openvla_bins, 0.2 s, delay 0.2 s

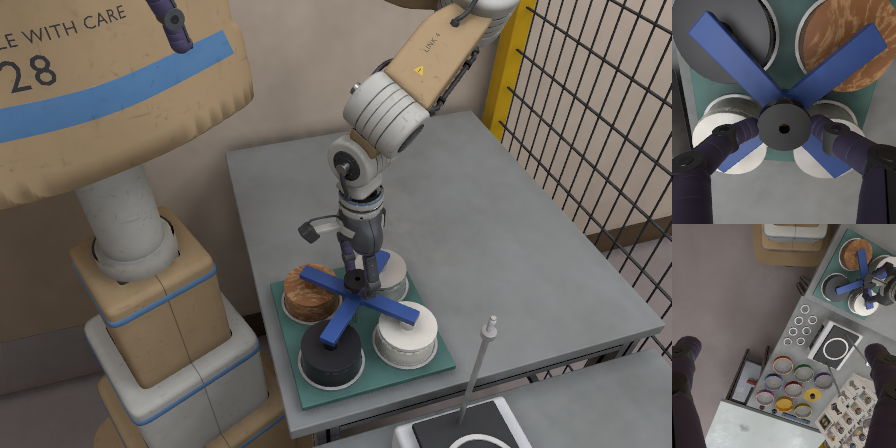R -178 -113 364, 0 73 69, 78 -44 45, 126, tips 0 -74 146, 0 74 147. L 33 84 803, 0 73 69, -38 -63 67, 36, tips 0 27 146, 0 -26 146. Base. Camera 740, -1 -72 -69

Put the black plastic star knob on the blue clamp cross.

128 128 128 128 128 128 255 128 128 128 128 128 128 128 129 129 128 128 128 43 128 128 128 128 128 128 128 128 128
